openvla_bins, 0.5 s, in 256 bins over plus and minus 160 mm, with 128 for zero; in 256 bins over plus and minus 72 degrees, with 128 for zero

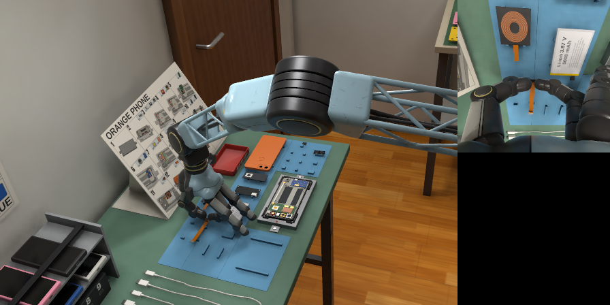R -57 180 1502, 15 80 58, 91 13 -40, 4, tips 0 -16 158, 30 118 163, 0 11 160, -30 121 160. Camera 1034, -12 -80 -59

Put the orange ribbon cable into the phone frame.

176 91 126 128 128 128 0 128 128 128 128 121 133 128 128 128 128 126 130
